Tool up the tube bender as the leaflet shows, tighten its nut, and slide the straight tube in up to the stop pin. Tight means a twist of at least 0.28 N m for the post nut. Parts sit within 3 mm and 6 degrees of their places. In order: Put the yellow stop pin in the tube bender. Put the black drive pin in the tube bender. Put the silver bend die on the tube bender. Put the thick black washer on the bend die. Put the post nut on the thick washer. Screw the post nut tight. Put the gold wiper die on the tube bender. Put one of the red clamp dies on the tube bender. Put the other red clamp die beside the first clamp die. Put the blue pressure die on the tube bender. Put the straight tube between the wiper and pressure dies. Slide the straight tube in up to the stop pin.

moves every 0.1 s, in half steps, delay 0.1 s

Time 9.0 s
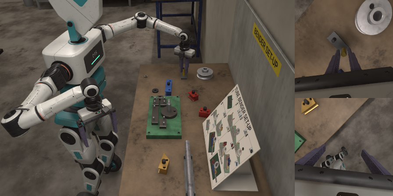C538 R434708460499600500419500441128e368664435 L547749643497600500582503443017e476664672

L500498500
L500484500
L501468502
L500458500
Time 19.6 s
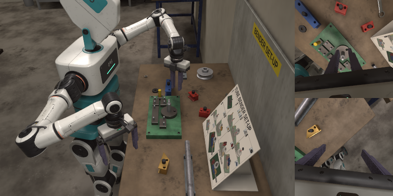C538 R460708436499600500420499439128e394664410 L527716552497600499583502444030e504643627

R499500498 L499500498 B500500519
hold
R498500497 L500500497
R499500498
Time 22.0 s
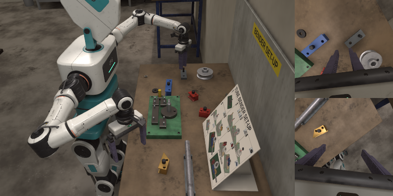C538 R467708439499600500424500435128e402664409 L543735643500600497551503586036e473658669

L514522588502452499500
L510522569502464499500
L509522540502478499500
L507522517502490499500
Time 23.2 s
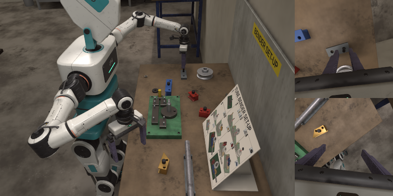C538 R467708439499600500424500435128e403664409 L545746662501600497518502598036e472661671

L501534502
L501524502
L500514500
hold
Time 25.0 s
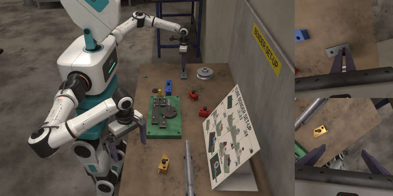C538 R467708439499600500424500435128e403664409 L545746661501600497518503598011e472662671

L500486500
hold
hold
hold
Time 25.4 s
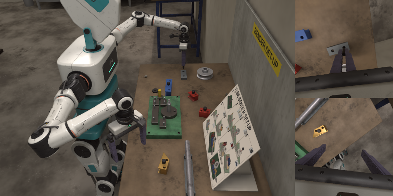C538 R467708439499600500424500435128e403664409 L545742662501600497518503598011e471661671

L503500483
L503498463500498500500
L505496438
L506496419500496500500
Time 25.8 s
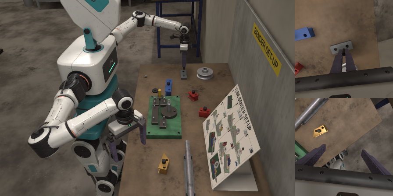C538 R467708439499600500424500435128e403664409 L545742656501600497517502599011e472661670

L503494402500496500500e528480477
L498492391500496500500
L497492389500496500500
L499494392498496501500
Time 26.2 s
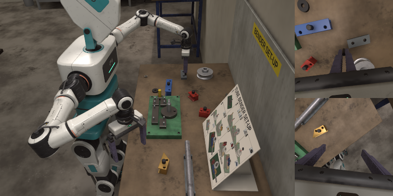C538 R467708439499600500424500435128e403664409 L545740634501600498514501599011e479657665

L501492391498494501500
L498490388
L491492388499496498500e543480447
L484492388499496498500
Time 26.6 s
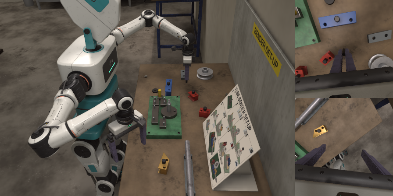C538 R467708439499600500424499435128e403664409 L544739610501600498510502599011e488655656

L476492391497494500500
L466492394498494501500
L461492395500496500500
L459492394500496500500
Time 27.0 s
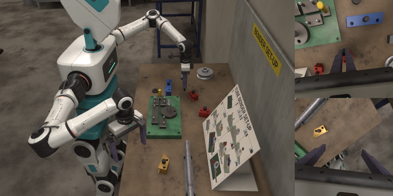C538 R467708439499600500424499435128e403664409 L538737586501600498506502600011e496651644

L457492395498496501500
L459494399498496501500e523482432
L459494402499496498500
L462494406499496498500
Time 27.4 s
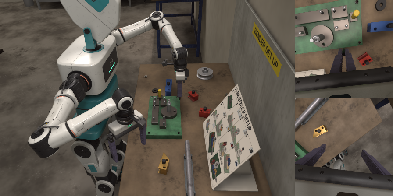C538 R467708439499600500424499435128e403664409 L529736563501600498503502600011e502648629

L467496423498496501500
L474500443
L483508463
L493514480
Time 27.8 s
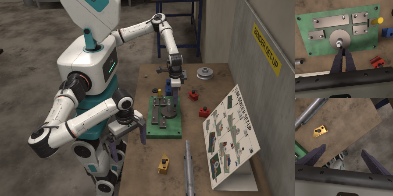C538 R467708439499600500424499435128e403664409 L522735548501600498501502600011e505647615

L500510493
hold
hold
L500510500
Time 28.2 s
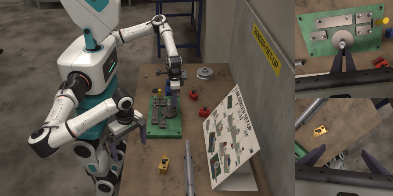C538 R467708439499600500424500435128e403664409 L521737546501600498501502600011e506648613

L502522499
L502526499
L503524500
L503522500
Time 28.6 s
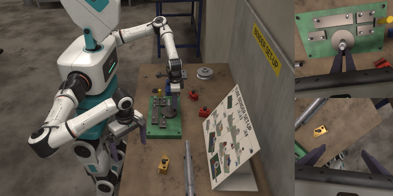C538 R467708439499600500424500435128e403664409 L521742546501600498501502600011e506650612

L503520500
L503516500
L502514499
hold
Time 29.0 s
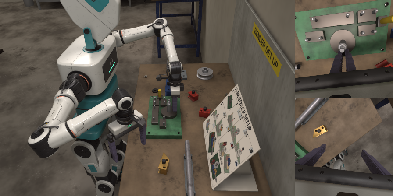C538 R467708439499600500424500435128e403664409 L521746546501600498501502600011e507652612

L503504500
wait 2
L503504500499498498515
L503504500499498498514
L503504500500500500500
hold
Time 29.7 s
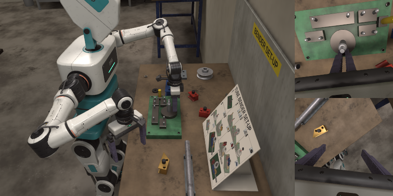C538 R466708439499600500424500435128e403664409 L521746546501600497500503600012e507653612

hold
hold
L499490498
L499474498
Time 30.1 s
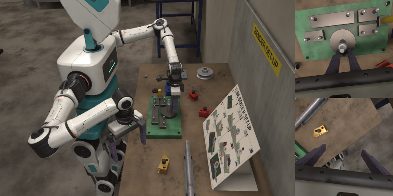C538 R467708439499600500424500435128e403664409 L522746546501600497500503600026e507653612

L499448498
L499418498
L509414516500500500540
L525434546502500499540
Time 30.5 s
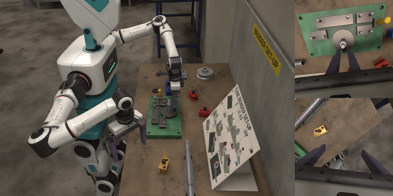C538 R467708439499600500424500435128e403664409 L522735545502600497500503600025e505648613

L541464574500500497540e483482559
L551492591500500497531e481496570
L555508601500500497500
L560512604500500497500
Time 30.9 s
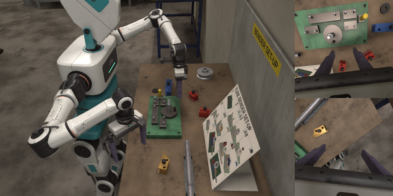C538 R467708439499600500424500435128e403664409 L530726560503600497500503600065e502644625

L560512607500500497500
L560512607502500496500
L560514607502500496500
L559514610500500497500e477514546
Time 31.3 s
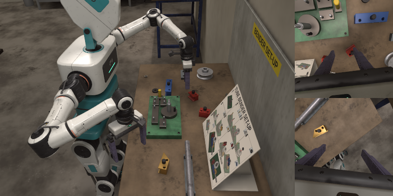C538 R467708439499600500424500435128e403664409 L543728583506600497501503600066e497648640

L559512610499500496500
L561508606501500494500
L560510604502500496500
L556510602502498496500
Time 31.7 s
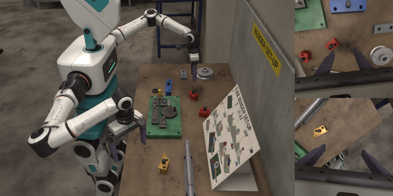C538 R467708439499600500424500435128e403664409 L556731607508600497501503600066e493652649

L556510602501498494500
L556510602501500494500
L556510602
L556510598502500496500
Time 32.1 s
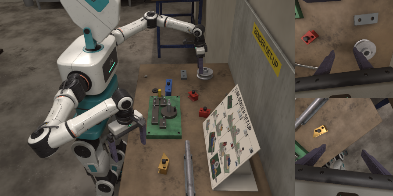C538 R467708439499600500424500435128e403664409 L569733630511599497500503600066e492656651

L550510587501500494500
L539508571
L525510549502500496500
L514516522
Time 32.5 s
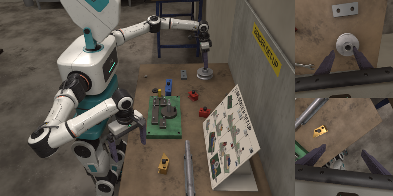C538 R467708439499600500424500435128e403664409 L579736649512599497501503600066e497662645

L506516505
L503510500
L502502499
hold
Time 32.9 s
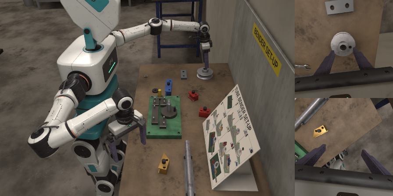C538 R467708439499600500424500435128e403664409 L581739652514599497501503600066e498664644

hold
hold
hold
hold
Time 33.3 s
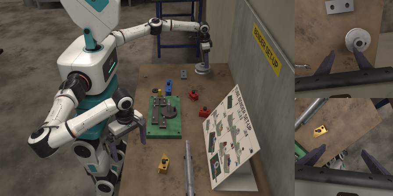C538 R467708439499600500424500435128e403664409 L581738652514599498501502600066e498664644

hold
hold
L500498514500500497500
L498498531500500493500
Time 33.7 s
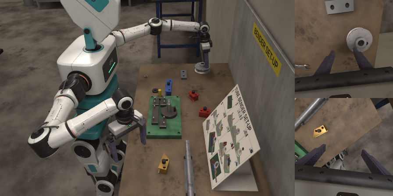C538 R467708439499600500424500435128e403664409 L581738652514599498501502600066e498664644

L492492547499500491500
L489488560499500488500
L490490559501500487500
L492496550500500490500e470492534
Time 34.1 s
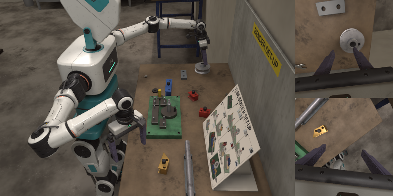C538 R467708439499600500424500435128e403664409 L580737662520598497501503600066e492663652

L495508531498500494500
L498516514
L501512504
hold
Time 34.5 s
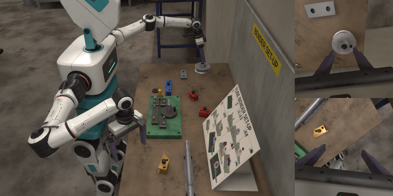C538 R467708439499600500424500435128e403664409 L579738669526597497501503600066e488663657

L500500500502500499500
hold
L500500500
L500502500
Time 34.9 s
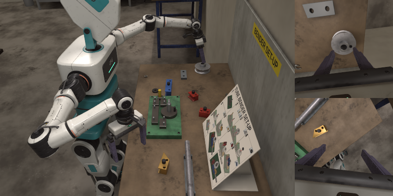C538 R467708439499600500424500435128e403664409 L579738670526597497501503600066e488663657

L500516500
L498530501
L500540503
L500542503
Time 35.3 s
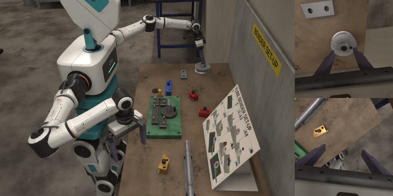C538 R467708439499600500424500435128e403664409 L579742670526597497501502600066e488664657

L500534500
L499524498
hold
hold
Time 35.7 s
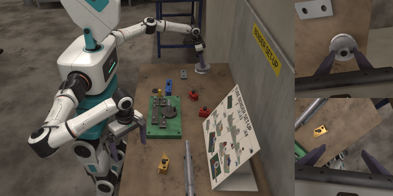C538 R467708439499600500424500435128e403664409 L579749670526597497501503600066e489667656

hold
L500500500500500500460
L500502500500500500460
L500502500500500500460
L500500500
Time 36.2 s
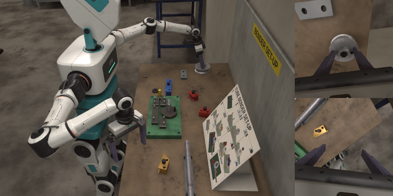C538 R467708439499600500424500435128e403664409 L579750670526597497501503600065e489668657

L500498500500500500460
L500498500500500500490
L500496500500500500490
L502484499500500500490
L502470499
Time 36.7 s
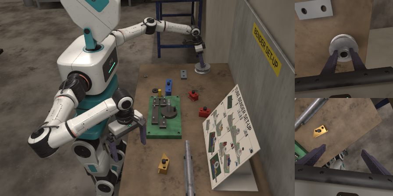C538 R467708439499600500424500435128e403664409 L579750670526597497501502600043e489668657

L500452497
L498442497
L499452498
L500470500
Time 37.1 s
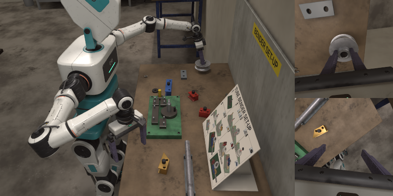C538 R467708439499600500424499435128e403664409 L578742669526597497501502600043e488664658

L500484500
hold
hold
hold
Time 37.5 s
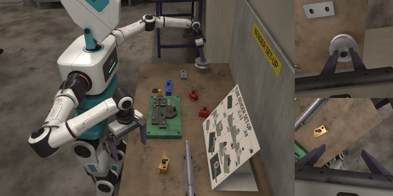C538 R467708439499600500424499435128e403664409 L579738670526597497501502600043e488663658

L490490483500504500500
L480484462500510500500
L468476435500518500500
L460474413497522500500
